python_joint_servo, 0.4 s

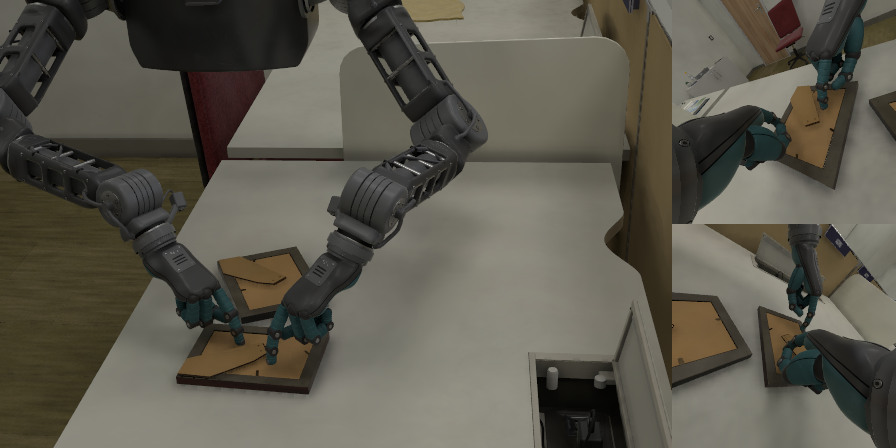R joints 58 18 -78 81 55 -47 8, 561 75 15, 2 4 -100, 57 82 5, 0, tips 33 78 94, 29 110 121, 5 40 64, -10 38 58. L joints 33 34 -28 83 61 -67 -29, 616 246 33, 0 -1 -100, -71 71 0, 0, tips 33 -78 94, 28 -107 122, 5 -40 64, -10 -38 59. Torso joints 280. Base. Camera 1763 473 813, -88 -14 -45, -13 99 -5
right.servo_j([1.015, 0.314, -1.361, 1.414, 0.967, -0.823, 0.133])
right.gripper.move(0.000)
right.move_thumb(0.033, 0.078, 0.094)
right.move_index(0.029, 0.110, 0.121)
right.move_middle(0.005, 0.040, 0.064)
right.move_ring(-0.010, 0.038, 0.058)
left.servo_j([0.578, 0.602, -0.482, 1.444, 1.057, -1.172, -0.500])
left.gripper.move(0.000)
left.move_thumb(0.033, -0.078, 0.094)
left.move_index(0.028, -0.107, 0.122)
left.move_middle(0.005, -0.040, 0.064)
left.move_ring(-0.010, -0.038, 0.059)
torso.move(0.280)
base.move(0.000, 0.000, 0.000)

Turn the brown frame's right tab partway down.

right.servo_j([1.018, 0.304, -1.375, 1.398, 0.967, -0.853, 0.135])
right.move_index(0.027, 0.098, 0.124)
left.servo_j([0.636, 0.548, -0.510, 1.374, 1.031, -1.169, -0.502])
left.move_index(0.029, -0.109, 0.121)
left.move_middle(0.005, -0.040, 0.063)
left.move_ring(-0.010, -0.037, 0.058)
